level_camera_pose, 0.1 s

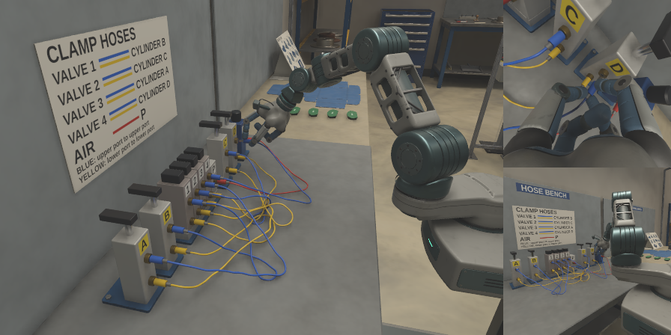R 5 488 1124, -57 81 15, 25 0 97, 3, tips 0 -11 158, 31 0 159, 0 10 158, 23 0 99. Base. Camera 606, 0 46 89, 100 1 0
R501622531443581515525500597003t500500500i500500500m500500500r500500500 B500500500

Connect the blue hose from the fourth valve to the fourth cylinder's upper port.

R500622531443581515525500597000t500509495i498500500m500487493
